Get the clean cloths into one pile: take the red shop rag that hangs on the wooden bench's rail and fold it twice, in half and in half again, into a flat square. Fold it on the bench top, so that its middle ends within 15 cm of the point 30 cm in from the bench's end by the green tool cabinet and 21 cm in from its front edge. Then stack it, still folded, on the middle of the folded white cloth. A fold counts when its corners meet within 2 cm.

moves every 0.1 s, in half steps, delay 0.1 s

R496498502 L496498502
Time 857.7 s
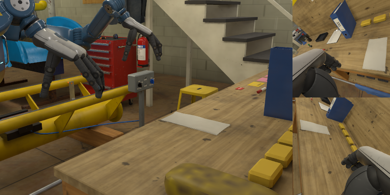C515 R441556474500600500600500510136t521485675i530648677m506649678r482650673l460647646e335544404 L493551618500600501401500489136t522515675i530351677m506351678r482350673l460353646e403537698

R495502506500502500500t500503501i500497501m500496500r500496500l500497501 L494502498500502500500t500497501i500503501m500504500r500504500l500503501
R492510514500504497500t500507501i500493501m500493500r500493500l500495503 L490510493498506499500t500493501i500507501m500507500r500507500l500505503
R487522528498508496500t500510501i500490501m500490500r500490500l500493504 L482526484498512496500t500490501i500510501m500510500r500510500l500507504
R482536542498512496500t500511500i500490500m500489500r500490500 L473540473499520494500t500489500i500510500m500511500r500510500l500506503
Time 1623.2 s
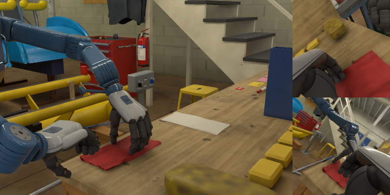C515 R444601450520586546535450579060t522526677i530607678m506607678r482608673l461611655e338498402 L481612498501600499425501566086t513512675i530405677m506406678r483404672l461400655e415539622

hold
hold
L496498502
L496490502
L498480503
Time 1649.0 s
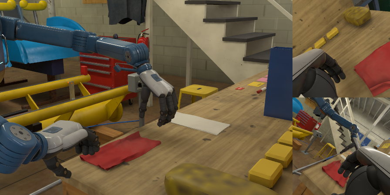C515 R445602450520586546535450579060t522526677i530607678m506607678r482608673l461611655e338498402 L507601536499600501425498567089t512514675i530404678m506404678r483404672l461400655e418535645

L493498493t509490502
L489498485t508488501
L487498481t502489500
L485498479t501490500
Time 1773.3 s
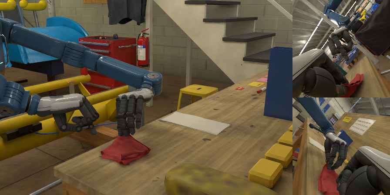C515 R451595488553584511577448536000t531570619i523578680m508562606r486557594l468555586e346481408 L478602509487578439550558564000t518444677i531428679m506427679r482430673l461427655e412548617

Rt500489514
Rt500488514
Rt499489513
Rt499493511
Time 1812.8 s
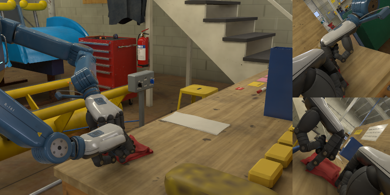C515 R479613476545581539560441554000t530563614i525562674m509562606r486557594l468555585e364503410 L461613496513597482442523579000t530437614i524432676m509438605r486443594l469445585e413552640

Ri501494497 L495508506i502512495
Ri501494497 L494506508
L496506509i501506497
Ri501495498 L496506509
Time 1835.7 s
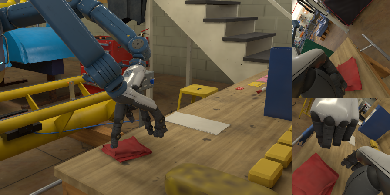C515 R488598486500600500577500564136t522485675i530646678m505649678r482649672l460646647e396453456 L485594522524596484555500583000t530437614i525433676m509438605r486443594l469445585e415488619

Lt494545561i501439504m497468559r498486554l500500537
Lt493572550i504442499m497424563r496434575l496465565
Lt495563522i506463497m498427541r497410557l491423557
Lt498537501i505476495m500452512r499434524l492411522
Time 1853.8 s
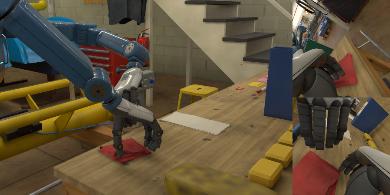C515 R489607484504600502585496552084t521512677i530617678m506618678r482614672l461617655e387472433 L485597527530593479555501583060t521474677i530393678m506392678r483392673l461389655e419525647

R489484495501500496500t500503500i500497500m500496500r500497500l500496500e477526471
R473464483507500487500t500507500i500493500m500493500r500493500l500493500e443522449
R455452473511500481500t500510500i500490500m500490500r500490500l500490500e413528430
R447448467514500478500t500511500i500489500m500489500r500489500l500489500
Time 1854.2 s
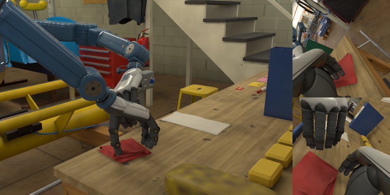C515 R486602481510599505585489552075t521517677i530612678m506613678r482609672l461611655e380474427 L485598527530593479555501583060t521474677i530393678m506392678r483392673l461389655e419525647

R443460474515500476500t500511500i500489500m500489500r500489500l500489500
R443478486516500474500t500511500i500489500m500489500r500489500l500489500
R454494499512498479500t500511500i500489500m500489500r500489500l500489500
R470500503508498489500t500511500i500489500m500489500r500489500l500489500
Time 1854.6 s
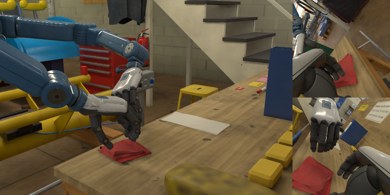C515 R475595476529594516581467549047t521530677i530598678m506599678r482595673l461597655e356483410 L485597527530593479555501583060t521474677i530393678m506392678r483392673l461389655e419525647

R482500504506500495500t500511500i500489500m500489500r500494500l500495500
R484498506504500495500t500511500i500494500m500489500r500495500l501495500
R484498506504500495500t500511500i500494500m500495500r500496500
R484496506504500495500t500505500m500496500r500497500 L496496502
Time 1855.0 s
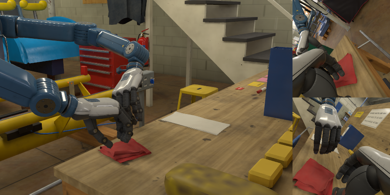C515 R472596477534592520578460548021t521544677i530587678m506585678r482586673l461588655e346493405 L485598527530593479555501583060t521474677i530393678m506392678r483392673l461389655e419525647

R482496497504500495500t500502499i500498499l500499500
R483494493502500494500t500502500i500499500
R484496496502500494500t500502500
R486498505504500495500i500499500
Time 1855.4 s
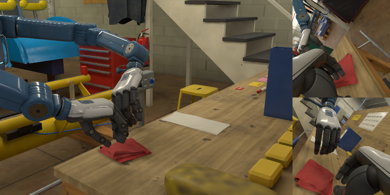C515 R470595475539590522577456546014t521549677i530584678m506583678r482584673l461587655e340500402 L485597527530593479555501583060t521474677i530393678m506392678r483392673l461389655e419525647

R487502515505498496500 L498498503
R486502512505498494500
R483500507504500491500
R476500505505500489500
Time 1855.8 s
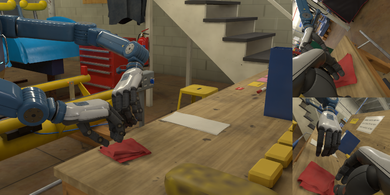C515 R467596477543587525574451545012t522550677i530583678m506583678r482584673l461587655e335506400 L485598527530593479555501583060t521474677i530393678m506392678r483392673l461389655e419525647

R474502506508500489500e502488501
R475500507508500489500e512476504
R477504508507500490500e521476505
R481508509507498490500e522488504
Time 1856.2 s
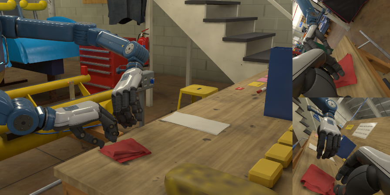C515 R463596477550581529570442542012t522550677i530583678m506583678r482584673l461587655e335500401 L485597527530593479555501583060t521474677i530393678m506392678r483392673l461389655e419525647

R483514507505498489500e526498504
R483514503505500489500e528500505
R486516502507500490500e533504506
R488524503508498489500e520534500
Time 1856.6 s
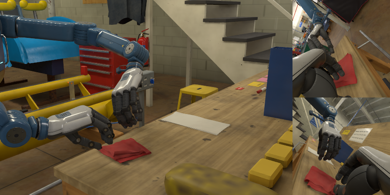C515 R460599478557575533564434539012t522550677i530583678m506583678r482584673l461587655e341495403 L485598527530593479555501583060t521474677i530393678m506392678r483392673l461389655e419525647

R488532503508498489500e491568489
R489528505508500489500e478582486
R490520503505502489500e478572489
R490512503
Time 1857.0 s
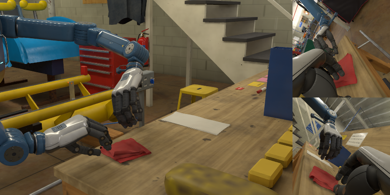C515 R459606479563568538558427535012t522550677i530583678m506583678r482584673l461587655e342505402 L485597527530593479555501583060t521474677i530393678m506392678r483392673l461389655e419525647

hold
hold
hold
hold
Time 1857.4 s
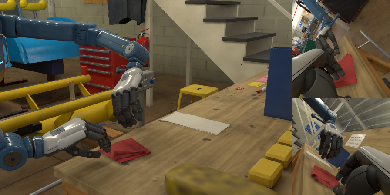C515 R458607480564567538557426535012t522550677i530583678m506583678r482584673l461587655e341509401 L485598527530593479555501583060t521474677i530393678m506392678r483392673l461389655e419525647

hold
R496494499
R494492498
R494492501
hold
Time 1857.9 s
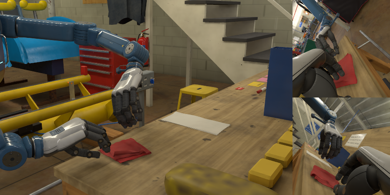C515 R458607479564567538557426535012t522550677i530583678m506583678r482584673l461587655e342508402 L485597527530593479555501583060t521474677i530393678m506392678r483392673l461389655e419525647

hold
hold
R496496499 L491498496501502498500t500498500i500502500m500502500r500503500l500503500
R496496499500502500500 L484498488501504498500t500494500i500506500m500506500r500506500l500506500
R497496498500504500500 L472500477501508498500t500491500i500509500m500509500r500509500l500509500
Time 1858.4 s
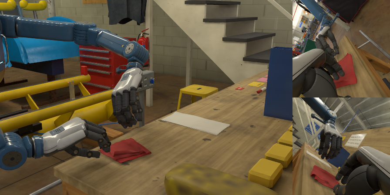C515 R458607479564567538557426535012t522550677i530583678m506583678r482584673l461587655e342507402 L485598526530593479556500583059t521474677i530393678m506393678r483392673l461390655e419525647

R497496493500506500500 L463502469502510497500t500496500i500504500m500505500r500505500l500505500
R496496492500506500500 L456502461505510496500t500496500i500504500m500505500r500505500l500505500e497518463
R496494492500506500500 L455502460505512496500t500501500i499500500m500499500l500502500e495524462
R497494493500508500500 L453504459502512497500t500494499i500504500m500501500
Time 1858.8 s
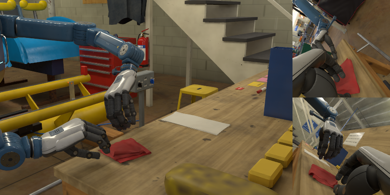C515 R458607477565567536559426532012t522550677i530583678m506583678r482584673l461587655e342507402 L478598520531593480561497579045t521467677i530400678m506401678r483400673l461398655e419525642

R500494493498508499500 L453502459502512497500t500499500i500501500m500501500
R497496493498508499500 L455502460504512495500t500497500m500501500
R496498492500508500500 L455502460504512495500t501490498i500505499m500503499
R497498493500506500500 L460506464502510497500t500499500i500501500m500500501
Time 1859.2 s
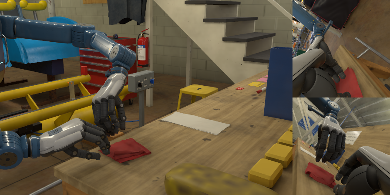C515 R459606475567567532560426529012t522550677i530583678m506583678r482584673l461587655e342505402 L469600510532593479568493573041t521464676i530403678m506402678r483403673l461399655e419526636

R498496496500504500500 L465510470501508498500t500494499i500504500m500502500e493524465
R498494499 L474516479t499506501i500498500m500500501e492542470
R499494502 L479520485500502500500i500498500m500501500e493536473
L484522488
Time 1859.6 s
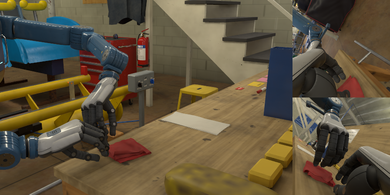C515 R459607473568567530561426527012t522550677i530583678m506583678r482584673l461587655e342505402 L462603503532593479572491569033t522459676i530406678m506403678r483403673l461399655e418530630

L484520491
L487514493
L492506497
hold
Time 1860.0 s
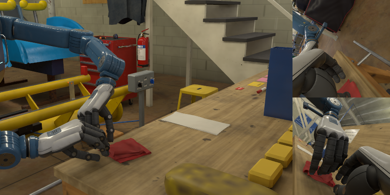C515 R459607473568567530562426527012t522550677i530583678m506583678r482584673l461587655e342505402 L459608500532593479572491569039t521464676i530403678m506403678r483403673l461399655e417533628

hold
hold
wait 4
L498500499
L501504496
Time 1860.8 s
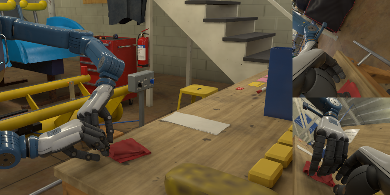C515 R459607473568567530561426527012t522550677i530583678m506583678r482584673l461587655e342505402 L459608500532593479572491569039t521464676i530403678m506403678r483403673l461399655e417533628

R499498502 L503508492
L504510491
Ri500502501 L502512494
Ri501503501 L500514497
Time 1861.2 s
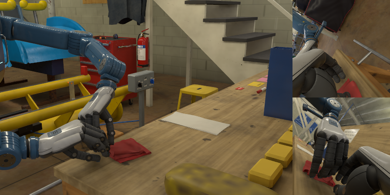C515 R459607473568567530562426526011t522550677i529581677m506583678r482584673l461587655e342506402 L460610498532592478572491568039t521464676i530403678m506403678r483403673l463401655e417535626

R495492506498500499500i501504501 L497512500l497498500
Ri501505501 L497512500l496497500
hold
Ri501507502 Li501499501l495496500
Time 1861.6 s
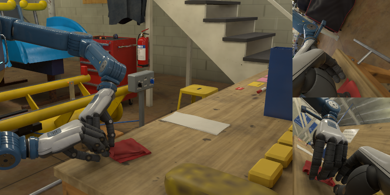C515 R459607473568567530562426526011t521550677i529580677m506583678r482584673l461587655e341506402 L460611498532592477572492569039t521464676i529404677m506403678r483403673l464402655e417536626

Ri502507502
L500510500l495495501
Li501498501l494495501
R498494503498500499500i501506502 Ll494495501
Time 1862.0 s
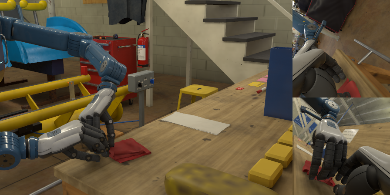C515 R459607473568567530562426526012t521550677i530582678m506583678r482584673l461587655e341506402 L460611498531592476572493569039t521464676i529404678m506403678r483403673l463402655e417537626

R500494500i501506501 Li501498501
R502494494498502499500 Ll494495500
R504494488 Ll495496500
R504494484498504499500 Li501497501l496497500
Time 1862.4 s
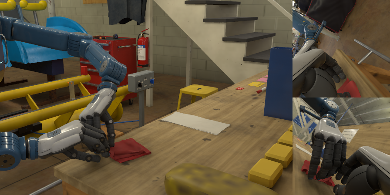C515 R459607472569567529562426525013t521550677i530584678m506583678r482584673l461587655e341506402 L460611498531592477572493569039t521464676i530405678m506403678r483403673l459399656e416537626

R504496484
R502498487499502502500i499497500 Li501495502l503502500
R501498491499502502500i499496500 Li501494502l505503500
Ri499496499
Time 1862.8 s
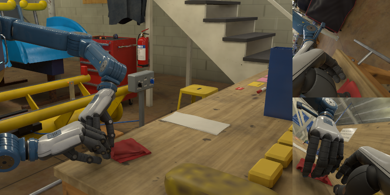C515 R461606468569567528562426525014t521550677i531587679m506583678r482584673l461587655e342505402 L460611497531593478572492569038t521464676i530406678m506403678r483403673l456397655e416536624

R497498500 Li501493502
hold
Li501493502
Li501492501
L499514502505498494500e497506488
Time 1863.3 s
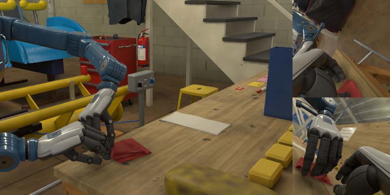C515 R461606467569567527562426525012t521550677i530583678m506583678r482584673l461587655e342504402 L460611498531593478572492569038t521464676i530405678m506403678r483403673l461399655e416536624

L499514502509496491500i501492501e495506486
L499514502510496490500i501492502e496506482
L500514500507496490500i501492502e496506485
L502516501506498492500i501492502e495506486
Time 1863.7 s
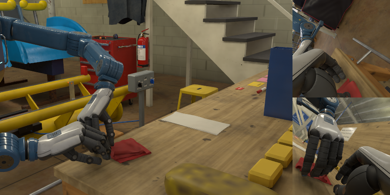C515 R461606467569567527562426525012t521550677i530583678m506583678r482584673l461587655e342504402 L460611497535592483570487570039t521464676i530405678m506403678r483403673l461399655e416536624

Li501491502
L503516502
Li501490502
hold
L505516504497502500500
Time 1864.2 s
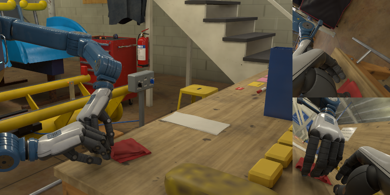C515 R461606468569567527562426525012t521550677i530583678m506583678r482584673l461587655e342505402 L460610497536592484570485570039t521464676i530405677m506403678r483403673l461399655e416536623

L506516505494504505500
L506514505491504509500i501490503
L505512504493504507500
L500512503496502502500
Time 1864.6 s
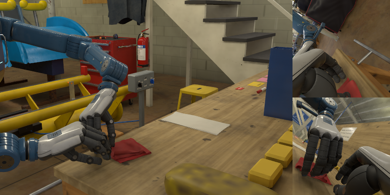C515 R461607468569567527562426525012t521550677i530583678m506583678r482584673l461587655e342505402 L461611498529593477573494568039t521464676i530403678m506403678r483403673l461399655e416539624

hold
hold
Li500491501
Li500500499m500505500r499506501l500508500
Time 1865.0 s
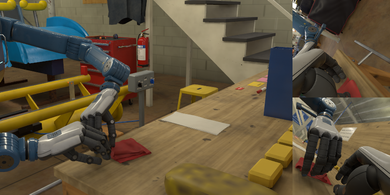C515 R461606467569567527562426525012t521550677i530583678m506583678r482584673l461587655e342504402 L461611498528593476574496568039t521464676i530404679m506403678r483403673l461399655e415541624

Lm499505501r498505501l499507500
L498510499m499505501r498505501l499507500
Lm500505501r500505501l499506500
Li500498501m500505500r500506500l499506500
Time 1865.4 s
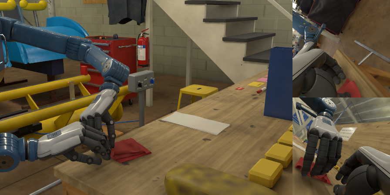C515 R461607467569567527562426524012t521550677i530583678m506583678r482584673l461587655e342504402 L460611497528593476574496567035t521464676i530406677m505409679r481408674l460407656e415541624

R497498500 Lm500506500r501507500l500506500
R497498500 Lm500507499r501508499l501506500
Lm501507499r501507499l502505500
Lm501506499
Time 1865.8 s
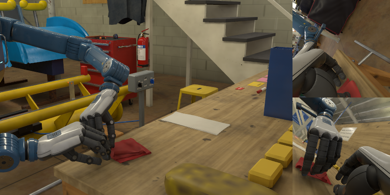C515 R461607467569567527562426525012t521550677i530583678m506583678r482584673l461587655e342504402 L460611497528593476574495568032t521464676i530405677m505417679r482417674l460415656e415541624

Lr500502499
hold
Li500499501
hold
L502508501501500498500
R499496502 L503508502499502502500
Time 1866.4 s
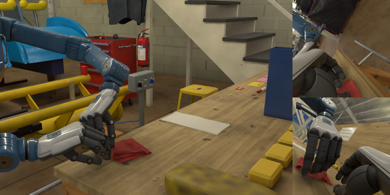C515 R461607467569567527562426525012t521550677i530583678m506583678r482584673l461587655e342504402 L460611497528593476574496567029t521464676i530405677m506421678r482421673l461417656e415541624

L505506504494502505500i500499500
L505504504493504507500
L502502504494504505500
R496496502 L499502502496502502500
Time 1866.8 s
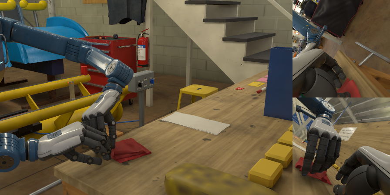C515 R461607467569567527562426524012t521550677i530583678m506583678r482584673l461587655e342504402 L461612498523593472575502566030t521464676i530405678m506421678r482421673l461417656e414544623

hold
hold
hold
Li501505501
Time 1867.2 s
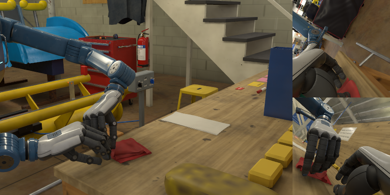C515 R461606467569567527562426525012t521550677i530583678m506583678r482584673l461587655e342504402 L461612498522593470576503565030t521464676i530405677m506421678r482421673l461417656e414545623

Li502505501
hold
Li501503499
hold
hold
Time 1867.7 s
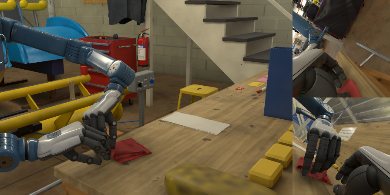C515 R461607467569567527562426524012t521550677i530583678m506583678r482584673l461587655e342504402 L461611497521593469576504565028t521464676i531408678m506421678r482421673l461417656e414545623

L499502504
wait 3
L499502504499500502500
L499500504498502503500
L499500504498502503500
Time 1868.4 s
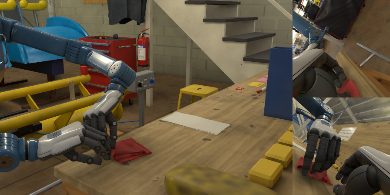C515 R461607467569567527562426525012t521550677i530583678m506583678r482584673l461587655e342504402 L461612497520593469576505565027t521464676i531409678m506421678r482421673l461417656e414545623

L498498503498502503500i500501500
L498498503
hold
hold
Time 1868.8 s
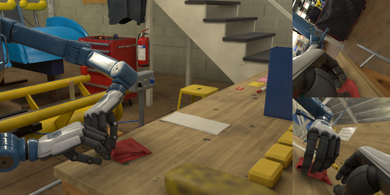C515 R461607467569567527562426524012t521550677i530583678m506583678r482584673l461587655e342504402 L461611498518593467577507564026t520463676i531410678m506421678r482421673l461417656e414546623

Li499506500
hold
Li499506500
Li499506500
Li499506500
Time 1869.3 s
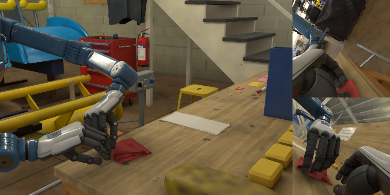C515 R461607467569567527562426525012t521550677i530583678m506583678r482584673l461587655e342504402 L461611498518593467577507564023t520463676i530416678m506421678r482421673l461417656e414546623

hold
Li500502500
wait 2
Li500509497m500509495r501508496l500502500
hold
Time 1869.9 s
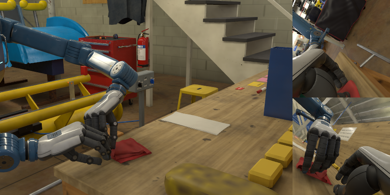C515 R461607467569567527562426524012t521550677i530583678m506583678r482584673l461587655e342504402 L461611498518593467577507564020t520463676i530421678m506422678r482421672l461417656e414546623

Li500507497m500508495r501507496
Li500503498m501504496
Li500502498m501503496
Li500503498m500503497
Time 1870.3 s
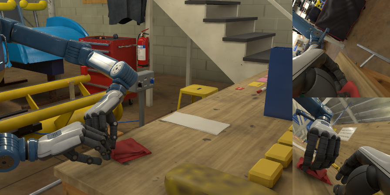C515 R461607467569567527562426524012t521550677i530583678m506583678r482584673l461587655e342504402 L461611498518593467577507564011t520463676i530431674m506432671r483429668l461419656e414546623

Li499503497m500502497
Li499504497
hold
Li500504497
hold
Li500503497
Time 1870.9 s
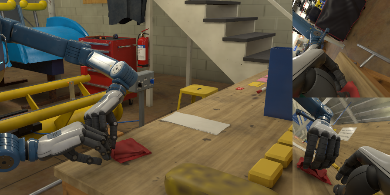C515 R461607467569567527562426525012t521550677i530583678m506583678r482584673l461587655e342504402 L461611498518593467577507564006t520463676i529437669m507434667r483429668l461419656e414546623

Li500503497
Li500503497
Li500503497
Li500503497
